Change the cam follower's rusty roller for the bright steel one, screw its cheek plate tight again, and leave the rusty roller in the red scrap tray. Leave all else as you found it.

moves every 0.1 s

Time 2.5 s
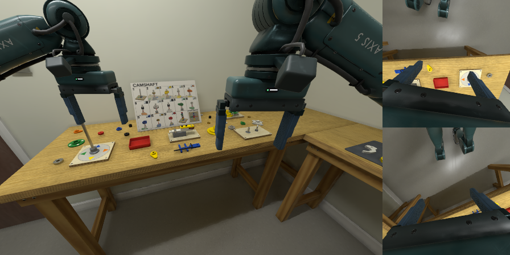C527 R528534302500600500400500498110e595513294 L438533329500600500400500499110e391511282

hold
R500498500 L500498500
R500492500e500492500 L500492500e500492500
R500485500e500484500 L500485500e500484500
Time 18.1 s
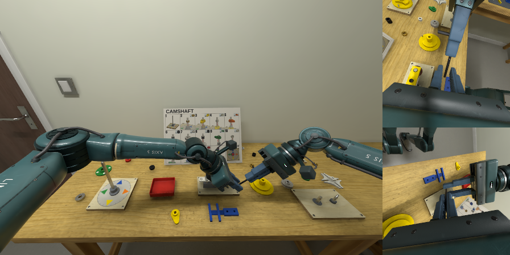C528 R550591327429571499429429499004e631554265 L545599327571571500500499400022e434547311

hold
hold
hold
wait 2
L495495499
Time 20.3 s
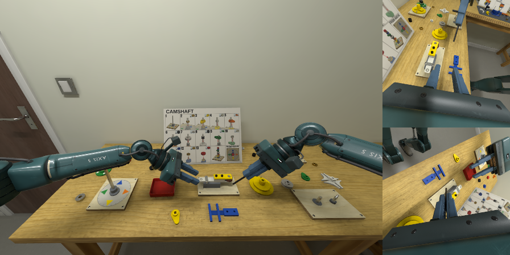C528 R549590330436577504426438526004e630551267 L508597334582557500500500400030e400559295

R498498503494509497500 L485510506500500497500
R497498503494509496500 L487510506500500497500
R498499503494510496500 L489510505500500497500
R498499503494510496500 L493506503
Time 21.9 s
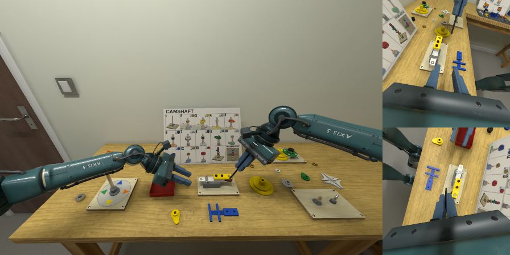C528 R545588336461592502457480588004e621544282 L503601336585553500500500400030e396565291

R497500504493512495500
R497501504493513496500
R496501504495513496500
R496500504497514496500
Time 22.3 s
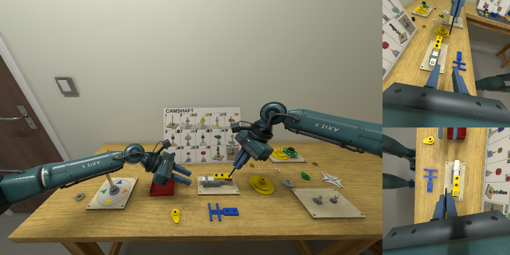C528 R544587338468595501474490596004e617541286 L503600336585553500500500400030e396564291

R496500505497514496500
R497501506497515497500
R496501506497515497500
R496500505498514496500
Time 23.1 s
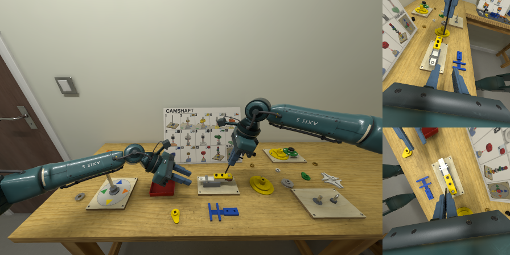C528 R540588343480598504518500598004e610537293 L503601336585553500500500400030e396564291

R496500503498514496500
R496500504497514496500
R496500505497513497500
R496500504498513497500
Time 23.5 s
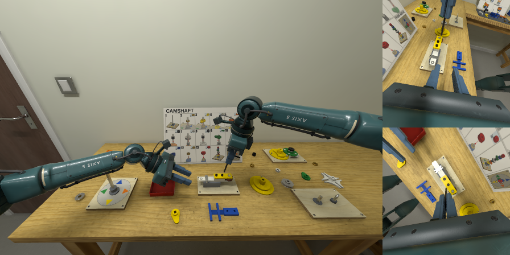C528 R539588345486599504538502592004e606535296 L503601336585553500500500400030e396564291

R496500504498513497500
R496500503498512497500
R497501502497512497500
R498501502497512497500
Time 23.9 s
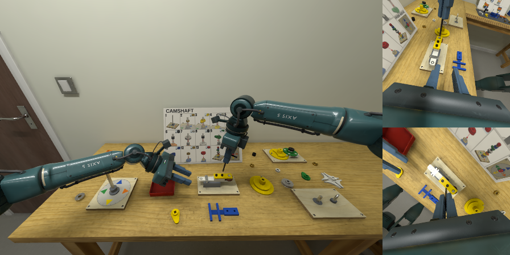C528 R537588346491600502556503583004e602534298 L503600336585553500500500400030e396564291

R498501502498512497500e491493505
R498500502498511497500
R498500502498511497500
R499502502499511497500
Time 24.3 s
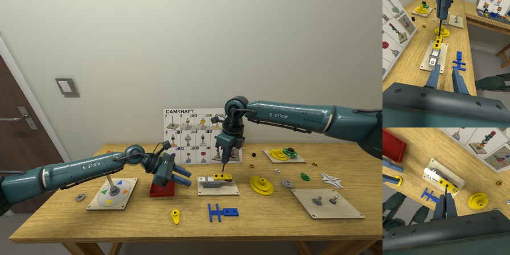C528 R537589347496600500570503572004e598533300 L503602336585553500500500400030e396565291

R499501502500510498500
R499502501500509499500
R499504501499509499500
R499505501499509499500
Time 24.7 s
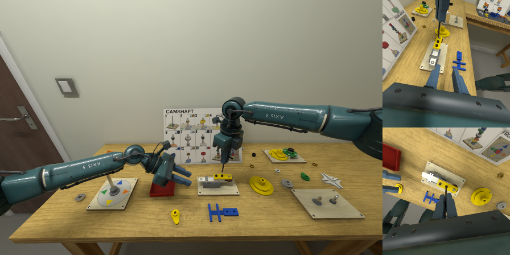C528 R536591347498600500579502561004e597533301 L503601336585553500500500400030e396565291

R500506500500509499500
R500506500500508499500
R500505500500507499500
R500502500500504499500
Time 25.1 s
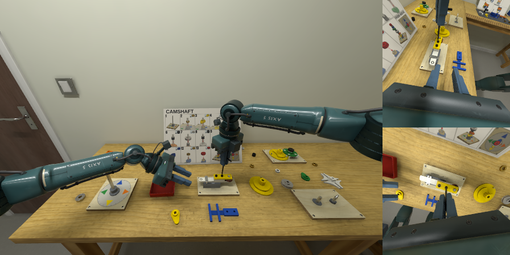C528 R536593347500600500586500551004e596533302 L503601336585553500500500400030e396565291

hold
hold
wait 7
R500499501
R500499501500501500500
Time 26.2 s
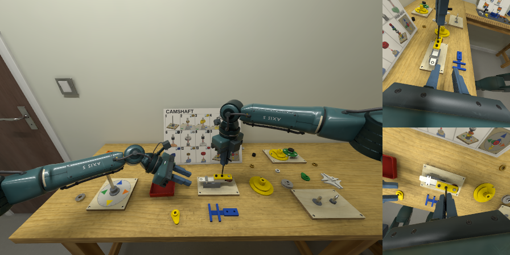C528 R536593347500600500586500551004e596533302 L503601336585553500500500400030e396565291

hold
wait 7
R500499500
hold
hold
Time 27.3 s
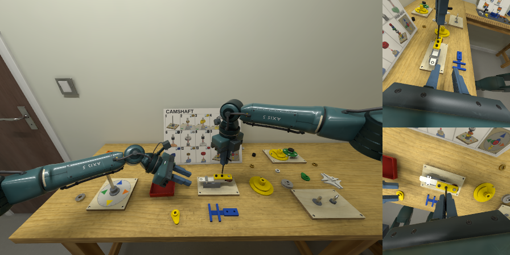C528 R536592347500600500586500551004e596533302 L503601336585553500500500400030e396565291

hold
R500501500
hold
R500502500
R500502500
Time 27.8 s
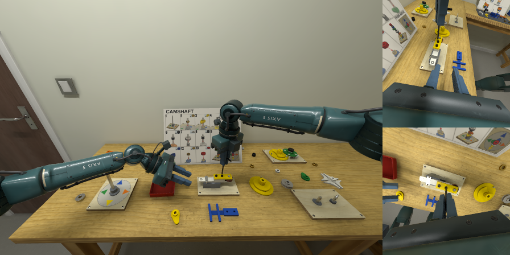C528 R536593347500600500586500551004e596533302 L503601336585553500500500400030e396565291

R500502500
R500502500
R500502500
R500502500
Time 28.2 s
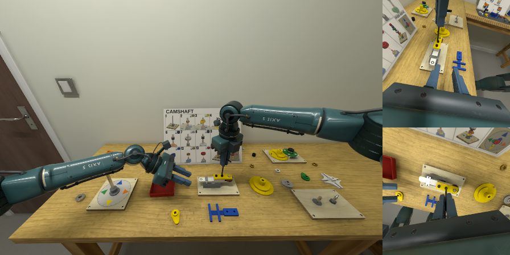C528 R536594347500600500586500551004e596533302 L503601336585553500500500400030e396565291

R500502500
R500502500
R500502500
R500502500
R500502500
hold
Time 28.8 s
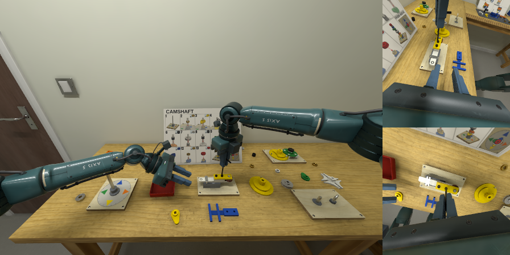C528 R536595348500600500586500551004e596534302 L503601336585553500500500400030e396565291

hold
hold
R500500500
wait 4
R500501500
hold
R500502500
R500503500
hold
hold
R500502501
hold
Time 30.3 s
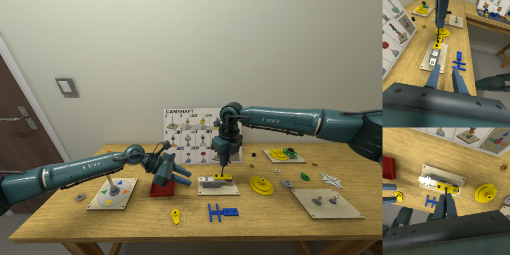C528 R536595348500600500586500551004e596534302 L503601336585553500500500400030e396565292

hold
hold
R500503500
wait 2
R500502500
hold
R501502499
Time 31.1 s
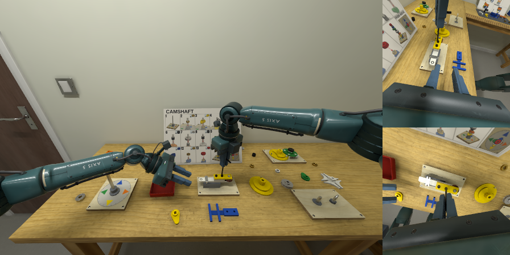C528 R536595348500600500586500551004e596534302 L503601336585553500500500400030e396565291

hold
R500502500
hold
R500503500
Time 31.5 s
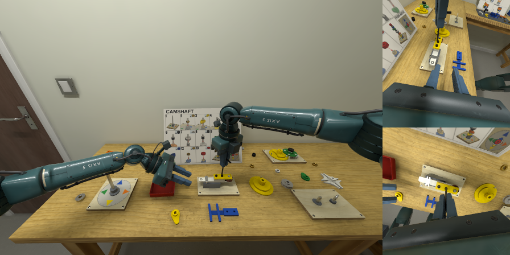C528 R536595348500600500586500551004e596534302 L503601336585553500500500400030e396565291

hold
hold
R501502500
hold
hold
R500503500
hold
hold
R500502500
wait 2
R499503500
hold
R500502500
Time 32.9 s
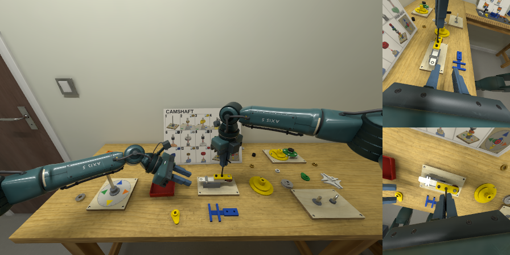C528 R536595348500600500586500551004e595534302 L503601336585553500500500400030e396565292

hold
hold
hold
R500503500
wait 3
R500502500
hold
hold
R500500500
R500499501499500500500
R500498501498500500500
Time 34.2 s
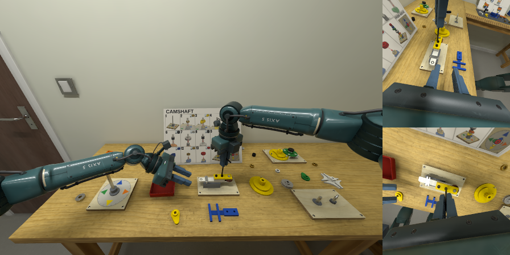C528 R536594348500600499586501550004e595534302 L503601336585553500500500400030e396565291

R499497500498500499500
hold
R500499501499500500500
hold
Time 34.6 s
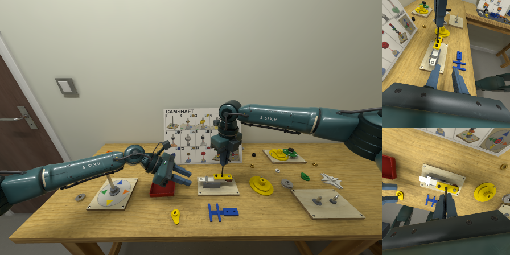C528 R536594348500600497586501550004e594534303 L503601336585553500500500400030e396565291

R500500500
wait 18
R500500499
hold
hold
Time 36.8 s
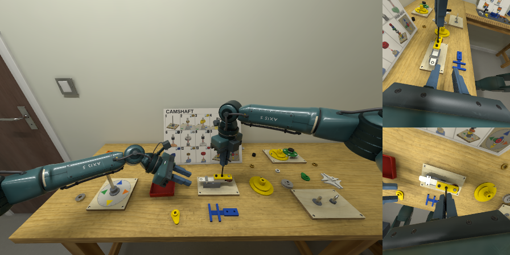C528 R536594348500600497586501550004e594534303 L503601336585553500500500400030e396565291

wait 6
R500502500
R500503500
R500503499
R500503499
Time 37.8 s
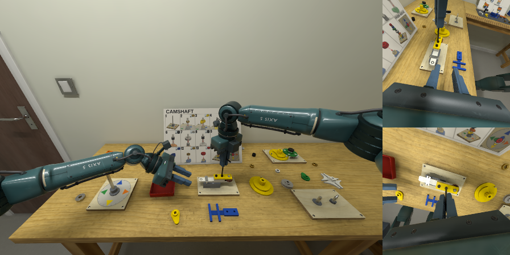C528 R536595347500600497586501550004e594534303 L503601336585553500500500400030e396565291

R501503500
R500503501
R500503501
R500500500
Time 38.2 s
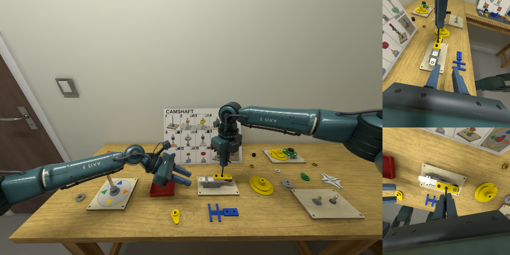C528 R536595348501600496586501550004e594534303 L503601336585553500500500400030e396565292

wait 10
R500501500
R500502500
R500503500
R500503500500498500500
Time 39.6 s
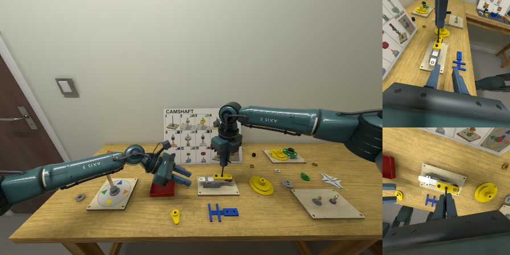C528 R536595347500600497586501550004e595534303 L503601336585553500500500400030e396565291

R500503500500495500500
R500503500500493500500
R500503500500492500500
R500503500500492500500
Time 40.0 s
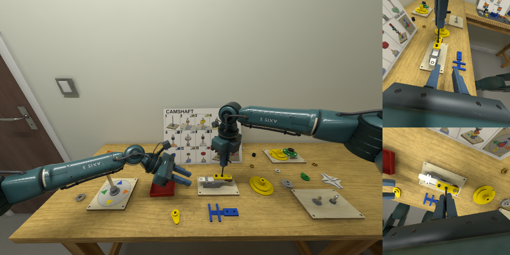C528 R536595348501600497581501558004e595535303 L503601336585553500500500400030e396565292

R500502500500492500500
R500502500500492500500
R500503500500492500500
R500503500500491500500
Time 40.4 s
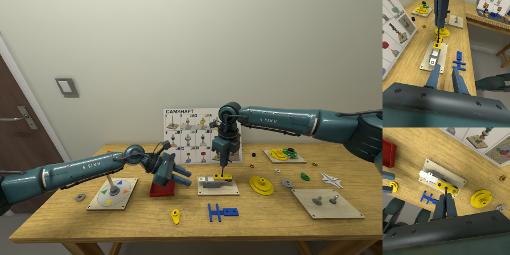C528 R536595347501600497574501568004e595535303 L503601336585553500500500400030e396565291

R500502500500491500500
R500502500500492500500
R500503500500492500500
R501503500500492500500
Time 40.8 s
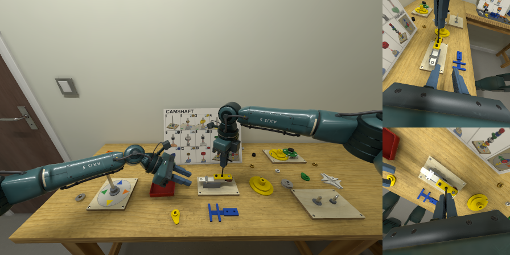C528 R536595348502600498564501576004e595535303 L503601336585553500500500400030e396565291

R501502500500492500500
R501502501499492500500
R501502501499492500500
R501502500500492500500
